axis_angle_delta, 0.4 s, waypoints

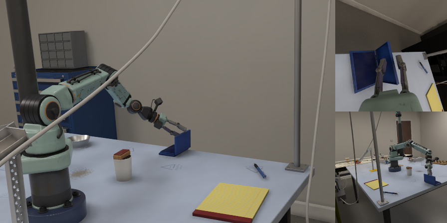R 439 409 836, 83 0 -56, 49 -47 73, 26. Camera 141 -987 1211, 18 96 -20, 98 -19 -6

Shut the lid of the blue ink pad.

position: -3.2 3.0 -1.8; rotation: 0.54 0.82 -0.18 8.3
